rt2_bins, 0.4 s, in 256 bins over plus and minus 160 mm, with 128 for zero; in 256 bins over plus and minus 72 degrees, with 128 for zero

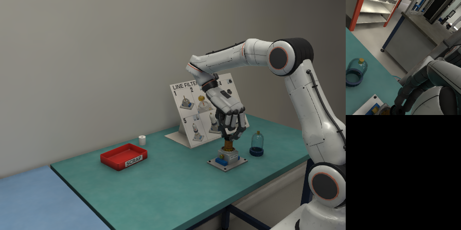R 523 -116 125, -2 1 -100, -97 -23 1, 19, tips 23 46 176, 33 85 177, 8 86 178, -14 57 87, -30 57 78. Base. Camera -217 821 614, 71 -62 -33, -66 -76 0

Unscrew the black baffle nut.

0 127 127 128 127 129 214 249 128 128 128 128 128 128 128 128 128 127 129 124 127 130 125 128 128 128
